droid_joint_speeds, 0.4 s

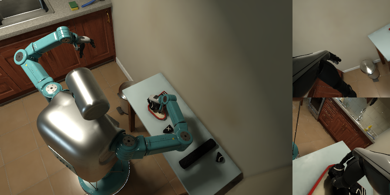R joints 77 45 -83 94 98 -52 -41, 492 -137 861, 0 0 -100, 17 99 0, 32, tips 15 14 124, 16 78 125, 6 45 63. L joints 95 83 -55 124 83 -88 39, 431 368 1130, 0 0 -100, -100 0 0, 96, tips 15 12 123, 21 -106 124, 4 -106 125. Torso joints 284. Base. Camera -112 -418 2055, 45 25 -86, 58 -82 6

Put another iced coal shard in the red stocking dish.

[-0.06, -0.03, 0.00, -0.08, 0.00, 0.03, -0.07, 0.82, 0.000, 0.000, 0.000, 0.000, 0.000, 0.000, 0.000, 0.000, 0.000, 0.00, 0.00, 0.00, 0.00, 0.00, 0.00, 0.00, 0.00, 0.000, 0.000, 0.000, 0.000, 0.000, 0.000, 0.000, 0.000, 0.000, 0.000, 0.000, 0.000, 0.000]
